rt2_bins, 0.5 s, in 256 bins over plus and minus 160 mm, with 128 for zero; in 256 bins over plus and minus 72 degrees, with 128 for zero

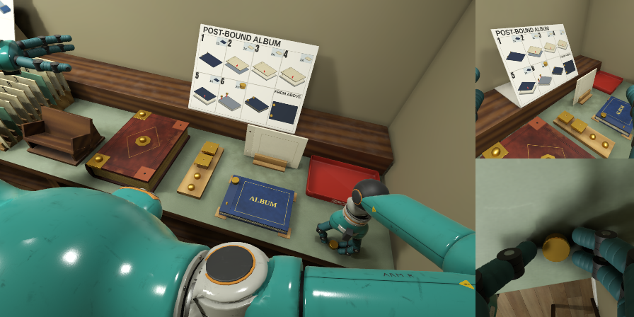R 336 -466 16, 0 -1 -100, -16 -99 1, 31, tips 0 -25 145, 12 24 147, -12 23 146. L 402 304 384, 63 -77 -7, -77 -63 3, 126, tips 0 75 145, 12 -74 147, -12 -74 147. Base. Camera -59 -245 676, 68 14 -72, 28 -96 7

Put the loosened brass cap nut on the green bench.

0 128 128 128 128 128 128 173 128 126 128 128 126 128 128 127 128 128 128 128 128 128 128 0 128 128 128 128 128 128 128 128 128 128 128 128
